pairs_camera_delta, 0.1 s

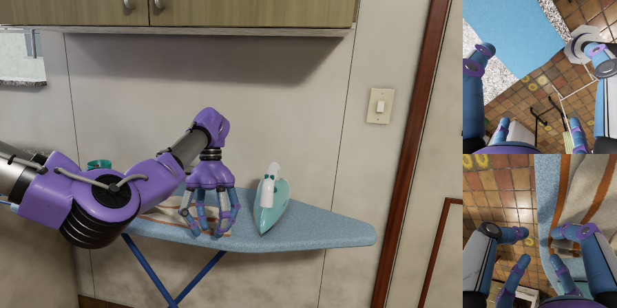R -53 196 836, 1 100 4, 87 -3 49, 61, tips 0 -41 179, 40 0 178, 0 40 178, -40 0 178. L -1117 -146 853, -3 95 30, 99 7 -11, 195, tips 0 110 179, 110 0 179, 0 -110 179, -110 0 179. Camera 1345, 3 -95 -30

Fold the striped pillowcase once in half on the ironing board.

R: position x=-3 y=+0 z=+1 rotation rx=+0.0 ry=+0.0 rz=+0.2 grip=+1 thumb thumb_x=+0 thumb_y=+0 thumb_z=+0 index index_x=+0 index_y=+0 index_z=+0 middle middle_x=+0 middle_y=+0 middle_z=+0 ring ring_x=+0 ring_y=+0 ring_z=+0 | L: position x=+0 y=+0 z=+0
